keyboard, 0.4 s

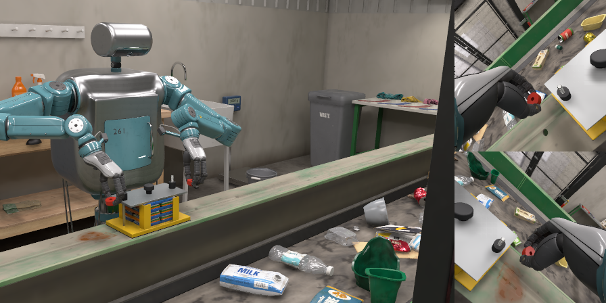R -307 473 1369, 6 99 9, 79 1 -62, 20, tips 15 28 123, 21 61 124, 4 66 125. L -98 476 1575, -8 99 -6, -62 0 78, 22, tips 15 -27 124, 21 -65 126, 4 -63 125. Base. Camera 593, 1 23 97, 100 -3 0

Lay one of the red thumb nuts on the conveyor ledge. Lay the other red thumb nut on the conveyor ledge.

R> d6 f77 w5 e5 x15 thumb 2 9 -3 index 0 -6 -2 middle 0 -4 -1 L> a7 f75 s8 q5 x14
